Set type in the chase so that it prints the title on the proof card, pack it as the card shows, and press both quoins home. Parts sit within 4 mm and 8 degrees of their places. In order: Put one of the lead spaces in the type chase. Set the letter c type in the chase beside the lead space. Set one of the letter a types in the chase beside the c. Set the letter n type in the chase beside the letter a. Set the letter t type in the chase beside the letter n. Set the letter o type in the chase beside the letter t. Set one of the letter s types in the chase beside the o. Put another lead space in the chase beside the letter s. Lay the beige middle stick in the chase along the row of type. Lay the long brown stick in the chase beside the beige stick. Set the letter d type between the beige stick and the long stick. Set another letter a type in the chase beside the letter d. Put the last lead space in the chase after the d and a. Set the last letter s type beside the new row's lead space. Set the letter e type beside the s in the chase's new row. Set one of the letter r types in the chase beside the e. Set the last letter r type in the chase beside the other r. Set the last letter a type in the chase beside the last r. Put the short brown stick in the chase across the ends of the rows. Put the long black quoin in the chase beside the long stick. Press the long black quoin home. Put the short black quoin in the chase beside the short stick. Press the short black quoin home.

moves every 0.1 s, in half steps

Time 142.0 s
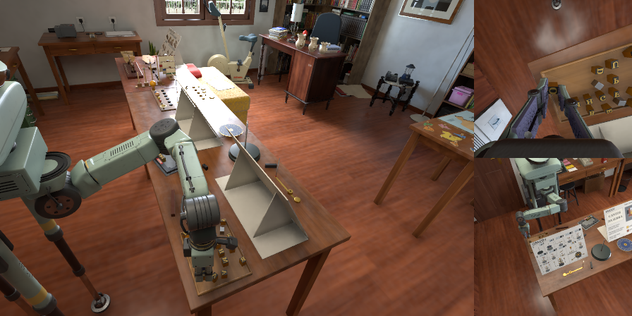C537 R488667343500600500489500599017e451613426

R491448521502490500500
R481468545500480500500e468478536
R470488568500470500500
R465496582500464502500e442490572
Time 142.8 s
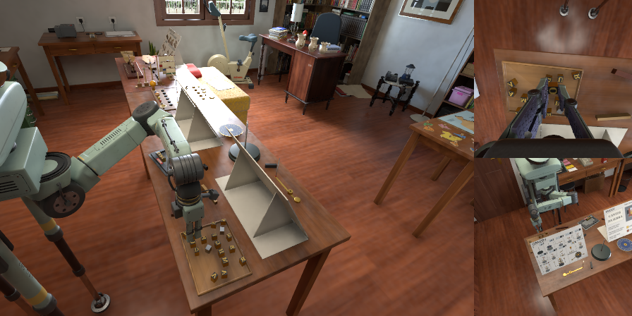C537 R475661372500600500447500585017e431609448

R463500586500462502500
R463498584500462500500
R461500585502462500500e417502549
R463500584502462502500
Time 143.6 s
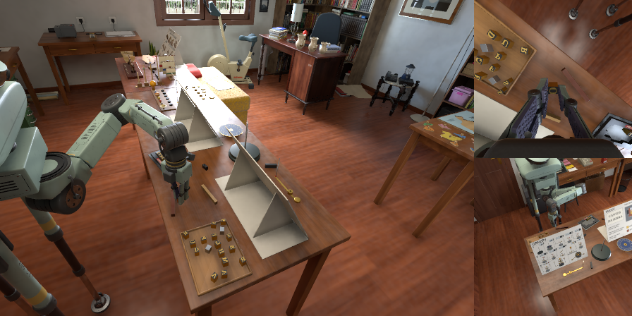C537 R459661408500600500410500544017e395613468

R461500585500464502500e400488510
R463500584500464502500
R465500586500462500500e414500505
R465500584502462500500
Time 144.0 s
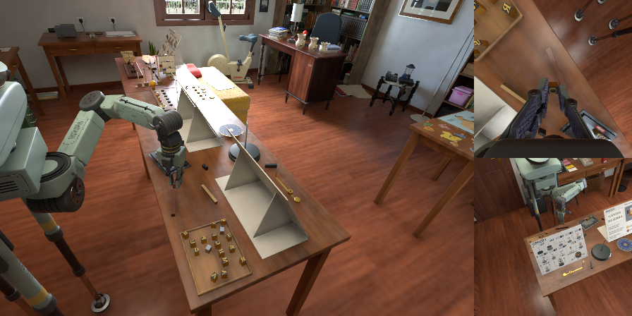C537 R451661427500600500402500518017e375613470

R463500584502462500500e424504497
R463500584502462500500
R463498584500462502500e433506490
R461498585500462502500
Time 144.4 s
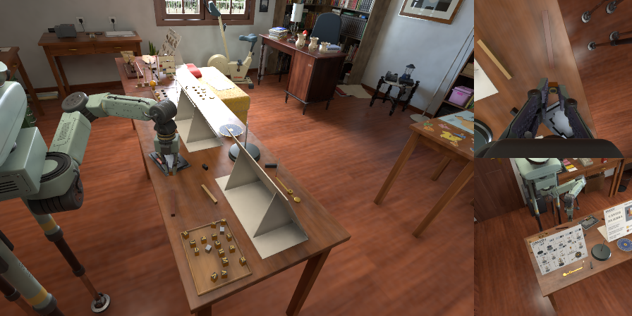C537 R443661444500600500401500490017e359615469

R463498584502464500500e441502486
R463498586502462500500
R463498584502462500500e453500487
R463500584500462500500
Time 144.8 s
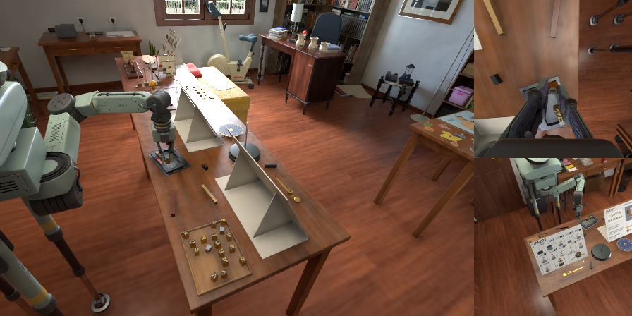C537 R436661462500600500407500463017e348616466

R465500578500464500500e467498488
R468500574502468500500
R470500568502470502500
R477506554500476500500e486502493
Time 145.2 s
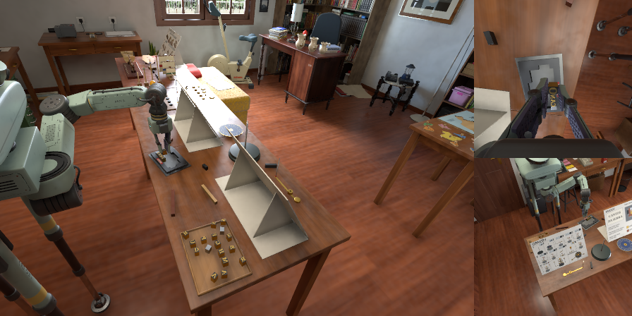C537 R429661477500600500418500442017e342616464

R483516543502480500500
R489528525502488500500
R495534510
R498536502
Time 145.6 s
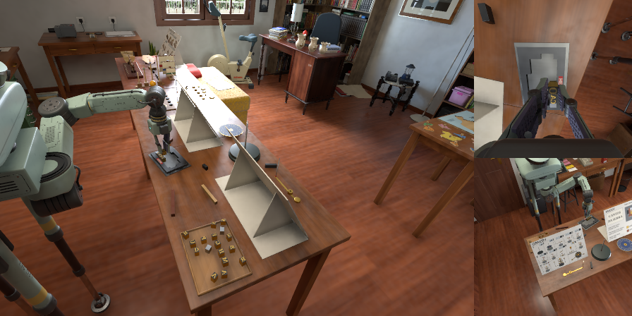C537 R427667482500600500423500437017e340619464

R500532500
R500524500e498506500
R500518500
hold
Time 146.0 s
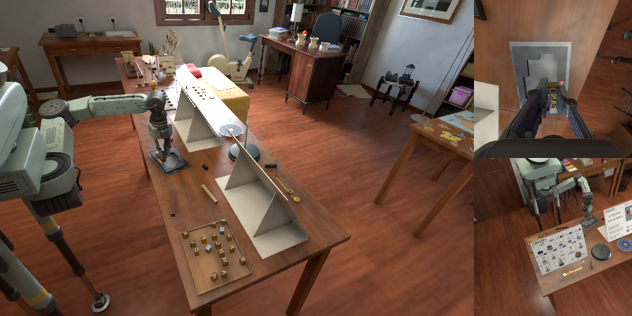C537 R427672482500600500423500437017e339621464

R500502500
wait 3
R500500500
R500502500
R500504500498500498500
R500508500
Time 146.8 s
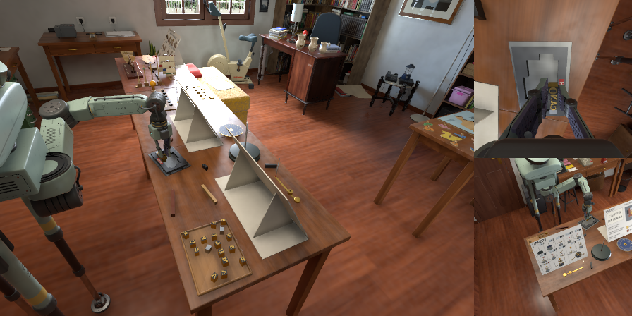C537 R427672482500600500423500437017e339622464

R498510500
R498510500
R500510500
R500512500
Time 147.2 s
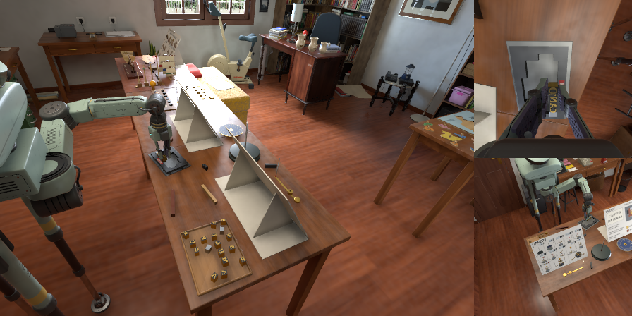C537 R427674482501600499423500437017e338623464

R500512500
R500508500
R500504500
R498502500
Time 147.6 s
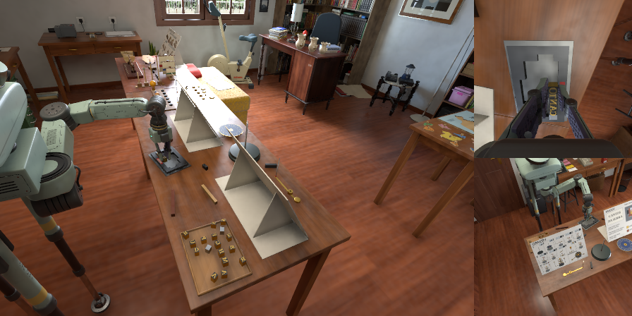C537 R427676482501600499423500437017e338624464

R496502502
hold
R498500502
hold
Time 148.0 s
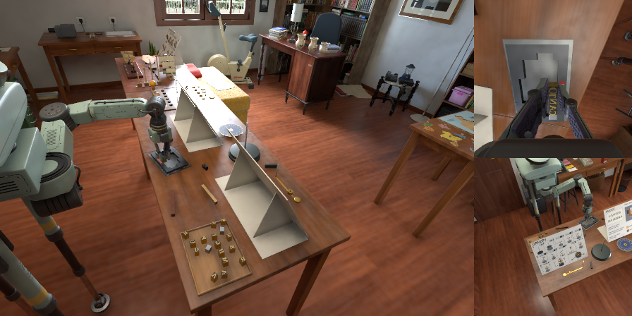C537 R426677483501600499423500437017e338624464

hold
hold
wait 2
R500500500502500500514
R500500500502500500506
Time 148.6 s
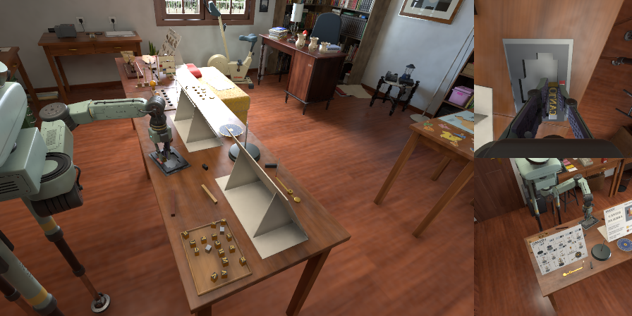C537 R426677483501600500423501437018e338624464

R500500500500500500500
hold
hold
hold
R500492500
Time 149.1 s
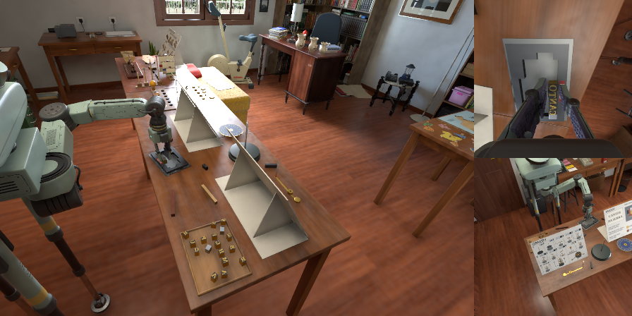C537 R426677483501600500423501437024e338624464

R500484500
R500472500e504480498
R500464500
R500454498
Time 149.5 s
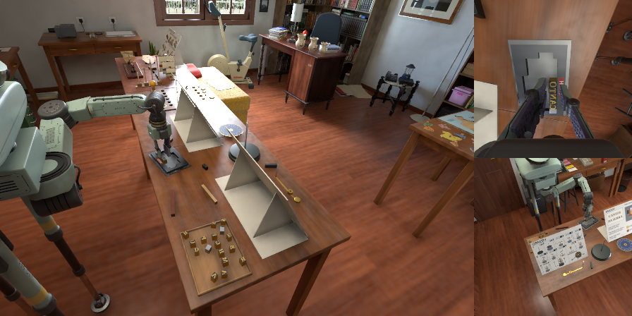C537 R426671483501600500423501437023e338621464

R504448496500500500492
R515456483500496502500
R526468464500490502500e522468501
R541480443500484500500
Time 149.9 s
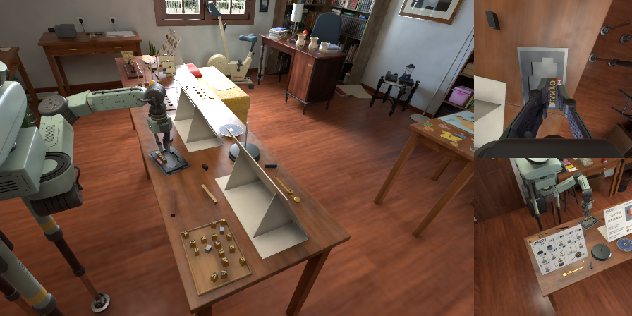C537 R429662479500600500425500434016e341616464

R554490427500480500500e540470506
R563498414500476500500
R563502412498476500500e559470508
R565502410498476500500
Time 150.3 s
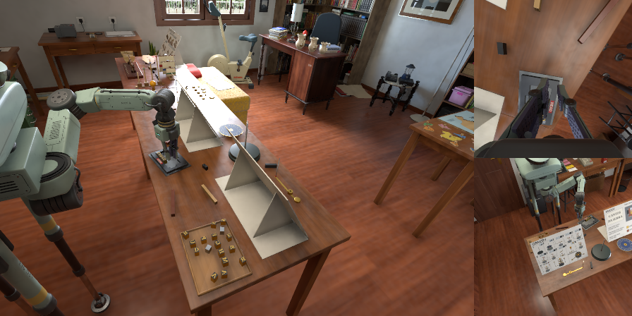C537 R441661462500600500436500423015e352610465

R563502414500476500500e573498518
R565502412500476498500
R567502412498476498500e587508515
R565500410498476500500e595508510
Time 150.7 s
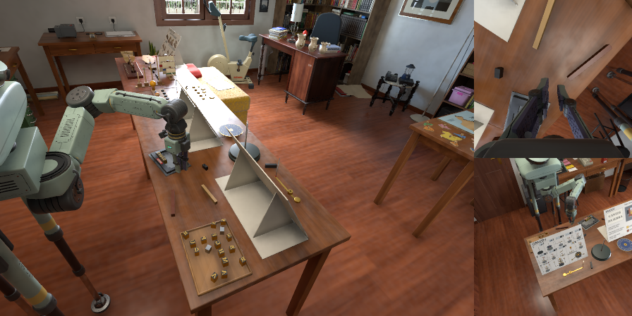C537 R455661443500600500451500413015e369608468

R563500412498476500500
R563500412500476500500e596498494
R561498414500476500500e598506492
R563500412500476498500
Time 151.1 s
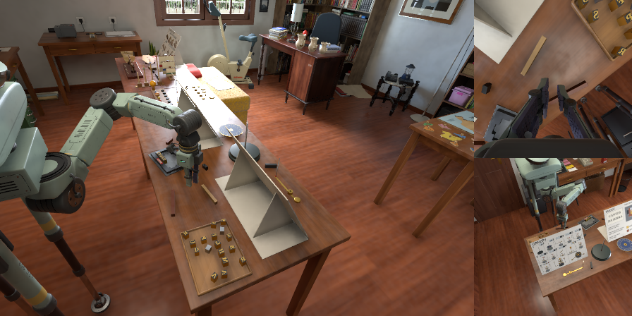C537 R468661424499600500467500406015e390609467

R563500412500476498500e597502478
R561500414500476498500e597510474
R559500416498478500500
R556502426498480500500
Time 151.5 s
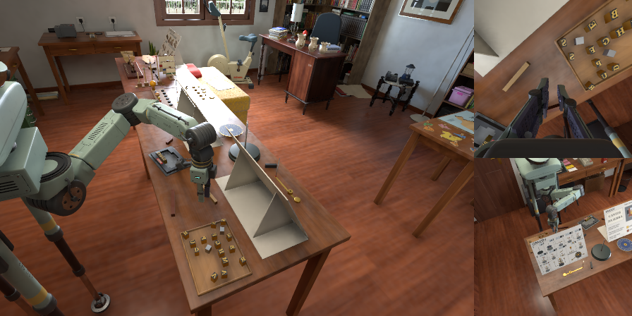C537 R481661406499600500484500401015e410609461

R550504433500482498500
R539516450500486498500e548494469
R526528466500490498500
R513540483
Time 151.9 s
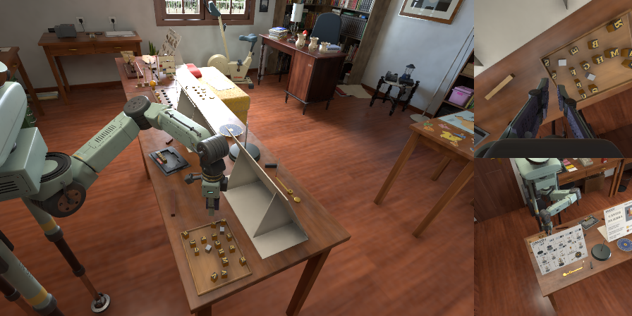C537 R489664395499600500494500400015e422608454

R504546494
R500542500
R498534500
R500524502
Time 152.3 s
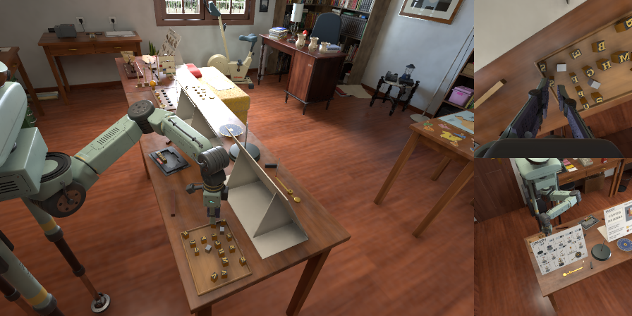C537 R490673394500600500495500400015e424613455

R500516502e498502502
R500508500
hold
hold
